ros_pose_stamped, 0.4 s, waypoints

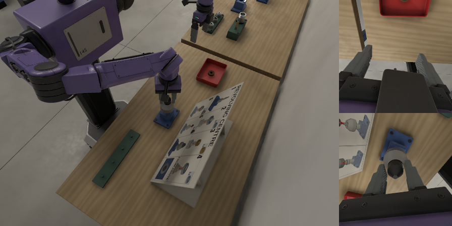R 515 11 140, 0 0 -100, -76 -65 0, 39. L 429 377 197, 0 0 -100, 0 -100 0, 94. Base. Camera 790 -373 809, -29 43 -85, 80 60 3
right_pose: {position: {x: 0.5151, y: 0.0110, z: 0.1397}, orientation: {x: 0.909, y: -0.418, z: -0.002, w: 0.000}}
right_gripper: {position: 0.0391}
left_pose: {position: {x: 0.4286, y: 0.3771, z: 0.1974}, orientation: {x: 1.000, y: 0.001, z: 0.001, w: 0.001}}
left_gripper: {position: 0.0940}
base: {forward: 0.0000, left: 0.0000, turn_left: 0.000}

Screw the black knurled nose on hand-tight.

right_pose: {position: {x: 0.5152, y: 0.0112, z: 0.1395}, orientation: {x: 0.997, y: 0.075, z: 0.000, w: -0.001}}
left_pose: {position: {x: 0.4286, y: 0.3773, z: 0.1973}, orientation: {x: 1.000, y: 0.001, z: 0.001, w: 0.001}}
base: {forward: 0.0002, left: 0.0000, turn_left: 0.000}
